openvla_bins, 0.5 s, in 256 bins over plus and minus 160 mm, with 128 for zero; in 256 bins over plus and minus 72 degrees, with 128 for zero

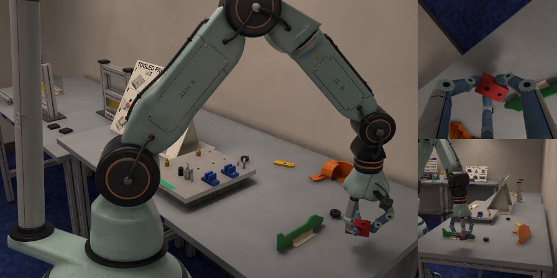R 352 199 956, 7 92 40, -91 -11 40, 30, tips 0 -22 145, 21 12 145, -21 12 145. Base. Camera 612, 1 -92 -38

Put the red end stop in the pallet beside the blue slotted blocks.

74 66 185 142 147 112 28 128 128 128 128 128 128 128 128 128 128 128 128
